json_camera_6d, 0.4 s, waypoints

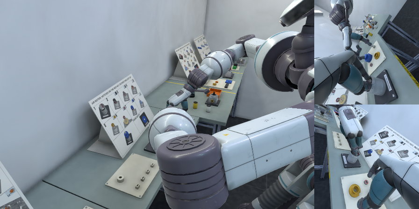R 93 78 1230, -11 91 40, -92 6 -40, 49, tips 22 7 153, 22 99 147, 8 54 93. L 16 140 1087, -43 63 64, -31 57 -76, 0, tips 21 -45 153, 24 -71 155, 9 -55 80. Camera 684, 2 -90 -44
{"right": {"position": [0.093, 0.078, 1.230], "rotation": [0.386, 0.405, -0.829, -0.916, 0.062, -0.396], "gripper": 0.049, "thumb": [0.022, 0.007, 0.153], "index": [0.022, 0.099, 0.147], "middle": [0.008, 0.054, 0.093]}, "left": {"position": [0.016, 0.140, 1.087], "rotation": [0.845, 0.532, 0.049, -0.312, 0.566, -0.763], "gripper": 0.000, "thumb": [0.021, -0.045, 0.153], "index": [0.024, -0.071, 0.155], "middle": [0.009, -0.055, 0.080]}}

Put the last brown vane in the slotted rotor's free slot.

{"right": {"position": [0.096, 0.128, 1.241], "rotation": [0.281, 0.359, -0.890, -0.959, 0.070, -0.274], "gripper": 0.028, "thumb": [0.025, 0.024, 0.134], "index": [0.025, 0.088, 0.135], "middle": [0.008, 0.054, 0.094]}, "left": {"position": [0.016, 0.141, 1.087], "rotation": [0.845, 0.532, 0.047, -0.313, 0.564, -0.764], "gripper": 0.003, "thumb": [0.022, -0.040, 0.154], "index": [0.024, -0.075, 0.155], "middle": [0.009, -0.052, 0.090]}}
